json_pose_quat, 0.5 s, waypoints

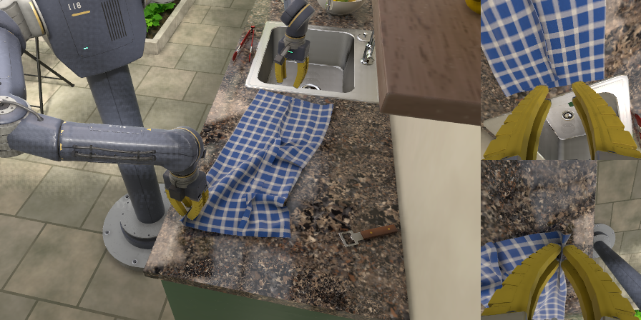R 655 -53 33, -1 0 -100, -88 -48 1, 1. L 421 490 85, 0 0 -100, -90 -44 0, 40. Camera 1191 -277 837, -55 40 -73, 59 81 0
{"right": {"position": [0.655, -0.053, 0.033], "rotation": [0.002, 0.861, -0.509, -0.007], "gripper": 0.001}, "left": {"position": [0.421, 0.490, 0.085], "rotation": [0.001, 0.849, -0.528, 0.003], "gripper": 0.040}}

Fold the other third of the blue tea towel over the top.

{"right": {"position": [0.684, -0.098, 0.032], "rotation": [0.002, 0.860, -0.510, -0.005]}, "left": {"position": [0.418, 0.474, 0.077], "rotation": [0.002, 0.849, -0.528, 0.003], "gripper": 0.039}}
